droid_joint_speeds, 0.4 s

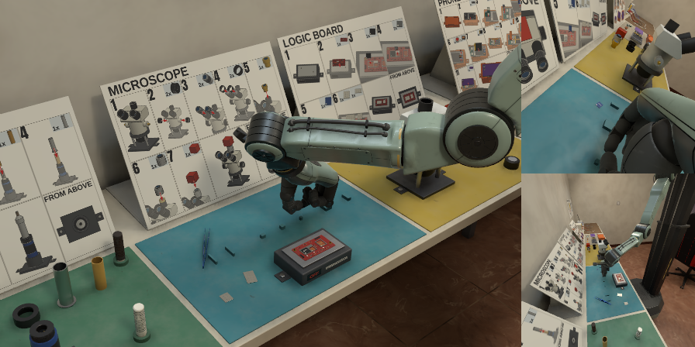R joints -30 24 60 -33 -103 128, 568 142 30, 10 -2 -99, -14 -99 0, 0, tips 22 45 128, 25 66 130, 8 53 84, -13 49 75. Torso joints 755. Camera -153 936 790, 62 -58 -53, -68 -74 1

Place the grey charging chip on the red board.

[-0.11, -0.46, 0.73, -0.19, 0.36, -1.00, 1.00, 0.000, 0.000, 0.000, 0.000, 0.000, 0.000, 0.000, 0.000, 0.000, 0.000, 0.000, 0.000, 0.000]
